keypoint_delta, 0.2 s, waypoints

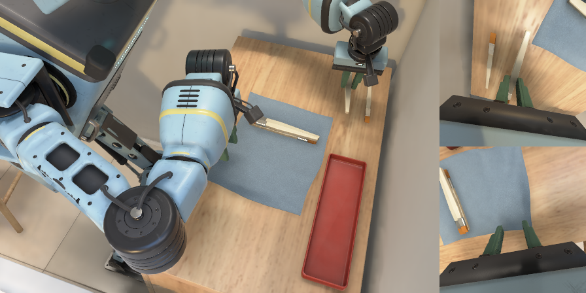R 11 692 530, 16 98 -7, -39 0 -92, 40. L 314 707 738, 5 98 21, -98 0 21, 15. Base. Camera 771, -1 79 61, 100 1 0

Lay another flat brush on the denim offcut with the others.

R500500500 L488500489509500496479500508 B500500500
